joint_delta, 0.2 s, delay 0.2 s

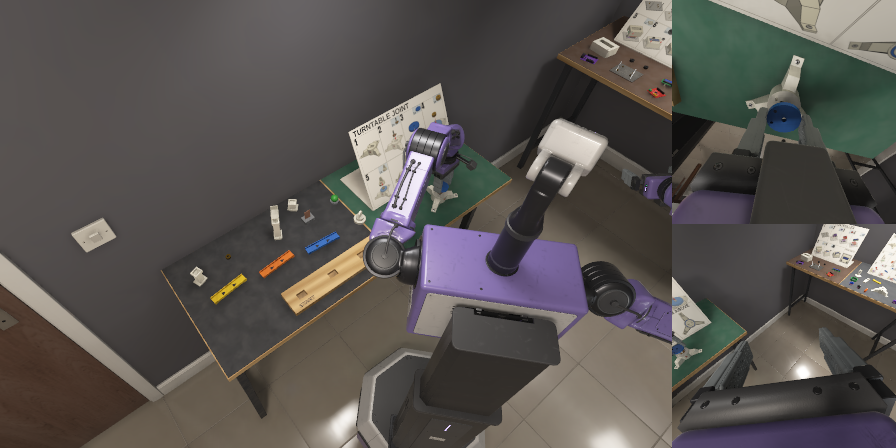R joints 151 115 76 144 45 102 -13, 401 -393 405, 87 -5 -50, 5 -98 19, 94. L joints 119 -13 11 67 20 -62 86, 583 69 71, -6 -9 -99, 81 -58 0, 46. Torso joints 761. Base. Camera -487 266 1233, 58 10 -81, 17 -99 0

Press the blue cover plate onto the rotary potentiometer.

L495500498498499504498490 B500500500
